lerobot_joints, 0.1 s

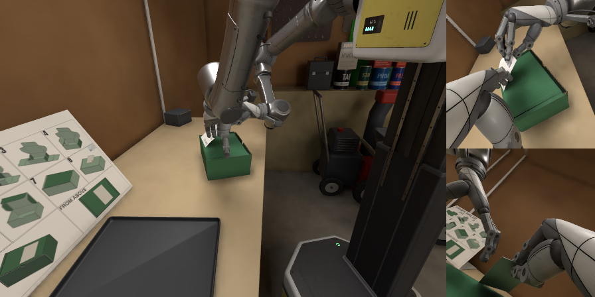R joints 36 55 -103 107 -65 -91 131, 520 -228 1009, 85 1 -52, 52 1 85, 0, tips 17 39 134, 25 50 134, 6 55 135, -11 51 131. L joints 94 22 -132 88 9 9 87, 543 -77 975, -8 8 -99, -7 99 8, 104, tips 6 39 115, 25 -143 112, 7 -142 112, -11 -143 108. Torso joints 912. Camera 636 527 1263, -14 -89 -43, -98 17 -4
{"right_j1.pos": 35.8, "right_j2.pos": 55.3, "right_j3.pos": -102.7, "right_j4.pos": 106.6, "right_j5.pos": -65.3, "right_j6.pos": -91.0, "right_j7.pos": 131.4, "right_grip.pos": 0, "right_thumb_x.pos": 16.7, "right_thumb_y.pos": 39.4, "right_thumb_z.pos": 134.0, "right_index_x.pos": 24.5, "right_index_y.pos": 50.5, "right_index_z.pos": 134.4, "right_middle_x.pos": 5.9, "right_middle_y.pos": 55.0, "right_middle_z.pos": 135.3, "right_ring_x.pos": -11.0, "right_ring_y.pos": 51.4, "right_ring_z.pos": 131.2, "left_j1.pos": 93.9, "left_j2.pos": 21.9, "left_j3.pos": -131.8, "left_j4.pos": 88.3, "left_j5.pos": 8.7, "left_j6.pos": 8.8, "left_j7.pos": 86.8, "left_grip.pos": 100, "left_thumb_x.pos": 5.7, "left_thumb_y.pos": 39.2, "left_thumb_z.pos": 114.7, "left_index_x.pos": 25.1, "left_index_y.pos": -142.8, "left_index_z.pos": 111.9, "left_middle_x.pos": 6.9, "left_middle_y.pos": -142.5, "left_middle_z.pos": 112.2, "left_ring_x.pos": -11.3, "left_ring_y.pos": -143.1, "left_ring_z.pos": 108.5, "t1.pos": 912.0}

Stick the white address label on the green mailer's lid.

{"right_j1.pos": 35.2, "right_j2.pos": 54.7, "right_j3.pos": -102.7, "right_j4.pos": 105.6, "right_j5.pos": -65.7, "right_j6.pos": -91.1, "right_j7.pos": 131.7, "right_grip.pos": 0, "right_thumb_x.pos": 17.8, "right_thumb_y.pos": 46.5, "right_thumb_z.pos": 131.9, "right_index_x.pos": 23.8, "right_index_y.pos": 48.8, "right_index_z.pos": 134.0, "right_middle_x.pos": 6.7, "right_middle_y.pos": 53.7, "right_middle_z.pos": 134.8, "right_ring_x.pos": -11.0, "right_ring_y.pos": 51.9, "right_ring_z.pos": 131.2, "left_j1.pos": 93.9, "left_j2.pos": 21.9, "left_j3.pos": -131.8, "left_j4.pos": 88.2, "left_j5.pos": 8.7, "left_j6.pos": 8.8, "left_j7.pos": 86.8, "left_grip.pos": 99, "left_thumb_x.pos": 5.8, "left_thumb_y.pos": 39.1, "left_thumb_z.pos": 114.6, "left_index_x.pos": 25.0, "left_index_y.pos": -142.8, "left_index_z.pos": 111.5, "left_middle_x.pos": 6.9, "left_middle_y.pos": -141.9, "left_middle_z.pos": 112.7, "left_ring_x.pos": -11.4, "left_ring_y.pos": -143.1, "left_ring_z.pos": 108.4, "t1.pos": 912.0}
